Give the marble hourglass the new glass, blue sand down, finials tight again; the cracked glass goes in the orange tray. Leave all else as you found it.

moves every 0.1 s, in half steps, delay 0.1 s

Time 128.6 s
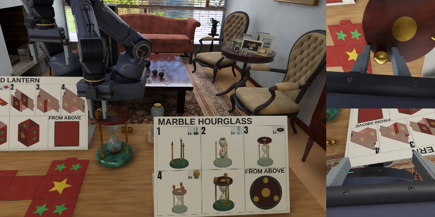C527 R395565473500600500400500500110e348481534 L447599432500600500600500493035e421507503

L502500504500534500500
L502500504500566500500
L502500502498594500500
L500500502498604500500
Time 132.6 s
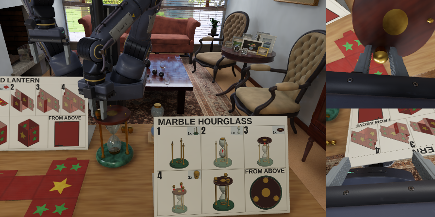C527 R396565473500600500400500500110e348481534 L447599432501600500592499462024e487499491

hold
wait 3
L500500502500484500500
L500498502500468500500
L500498502500452500500
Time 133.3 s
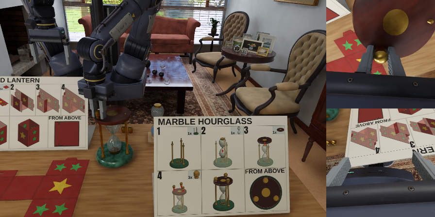C527 R396565473500600500400500500110e348481534 L447599432501600500594499466024e486499491

L500498504500438500500
L500498502500432500500
L500498502500432500500
L500500502498430500500
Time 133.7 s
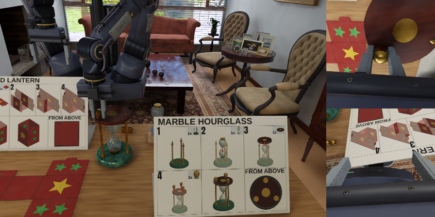C527 R396565473500600500400500500110e348481534 L447599432501600500600499508024e483498492

L500500502498430500500
L500500502500430500500
L500500502500432500500
L500500502498432500500
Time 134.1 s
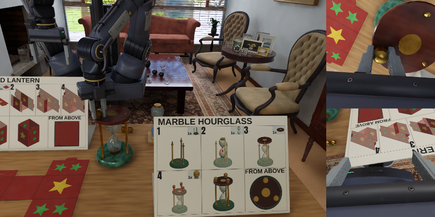C527 R396565473500600500400500500110e348481534 L447599432500600501582499557024e480496493

L502498502500430500500
L502498502500432500500e469510483
L500498504498432500500
L500498504500430500500
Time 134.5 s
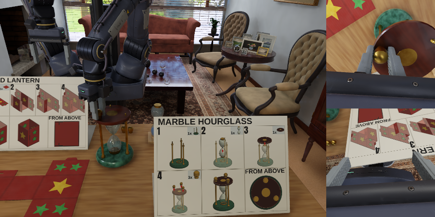C527 R396565473500600500400500500110e348481534 L447599432500600501543499590024e475495494

L500500504500430500500
L500500504500432498500
L500500506500430500500
L500500506500430500500
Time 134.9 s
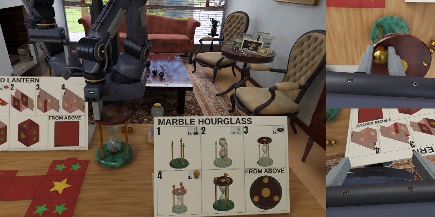C527 R396565473500600500400500500110e348480534 L447599431500600501492499600024e471493495

L500500506500432500500
L500498506500430500500
L500498506500430500500
L500498504500432500500
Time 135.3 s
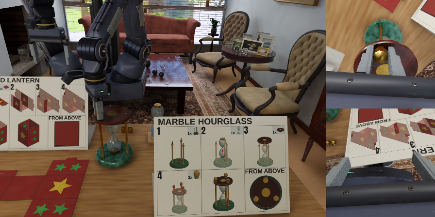C527 R396565473500600500400500500110e348480534 L447599432499600500443500582024e466492496

L500498504500432500500
L502498504500432500500
L502500506500430500500e463520481
L500500506500430500500
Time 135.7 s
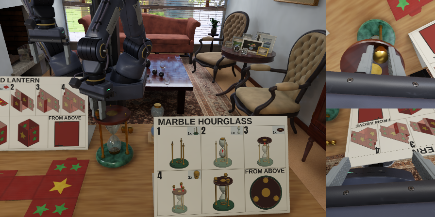C527 R396565473500600500400500500110e348480534 L447599432499600500410499544024e462492497

L500500506502430500500
L502500506502432500500
L502500506500430500500
L502500506500432500500
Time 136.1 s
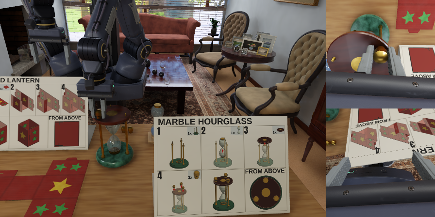C527 R396565473500600500400500500110e348481534 L447599432499600500400499493024e455492499

L502500506500430500500
L500500506500430500500
L500500506500430500500
L500500506500432500500
